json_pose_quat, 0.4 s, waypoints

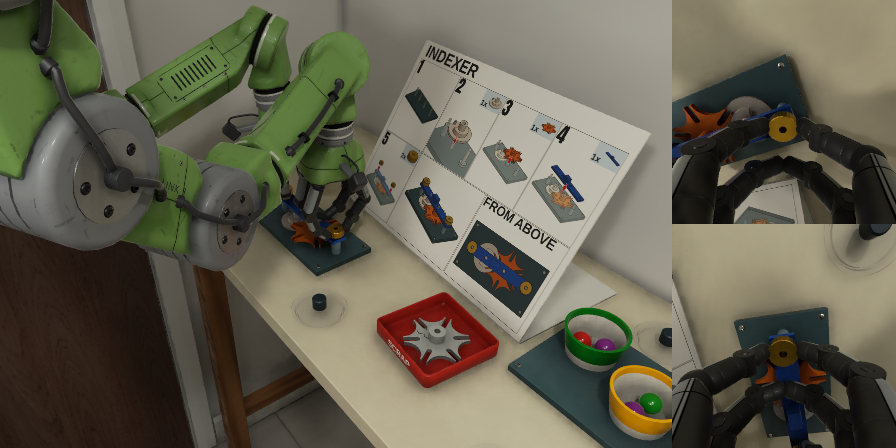R 484 51 57, 1 8 -100, -99 12 0, 20, tips 18 -18 146, 18 17 146, -18 6 142, -18 -6 142. L 499 179 59, 13 -6 -99, 40 92 0, 19, tips 19 16 146, 18 -19 147, -18 -6 142, -18 6 142. Base. Camera 63 -575 569, 47 68 -56, 82 -58 -1
{"right": {"position": [0.484, 0.051, 0.057], "rotation": [0.027, -0.661, 0.749, 0.026], "gripper": 0.020, "thumb": [0.018, -0.018, 0.146], "index": [0.018, 0.017, 0.146], "middle": [-0.018, 0.006, 0.142], "ring": [-0.018, -0.006, 0.142]}, "left": {"position": [0.499, 0.179, 0.059], "rotation": [0.069, 0.202, 0.977, -0.016], "gripper": 0.019, "thumb": [0.019, 0.016, 0.146], "index": [0.018, -0.019, 0.147], "middle": [-0.018, -0.006, 0.142], "ring": [-0.018, 0.006, 0.142]}, "base": [0.000, 0.000, 0.000]}

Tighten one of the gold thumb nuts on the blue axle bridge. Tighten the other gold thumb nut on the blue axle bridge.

{"right": {"position": [0.497, 0.042, 0.057], "rotation": [0.037, -0.233, 0.972, 0.009], "gripper": 0.005, "thumb": [0.018, -0.003, 0.140], "index": [0.018, -0.004, 0.137], "middle": [-0.018, -0.002, 0.138], "ring": [-0.018, 0.002, 0.138]}, "left": {"position": [0.486, 0.169, 0.059], "rotation": [0.054, 0.635, 0.770, -0.045], "gripper": 0.004, "thumb": [0.019, 0.004, 0.142], "index": [0.018, 0.001, 0.139], "middle": [-0.018, 0.001, 0.139], "ring": [-0.018, -0.001, 0.139]}}
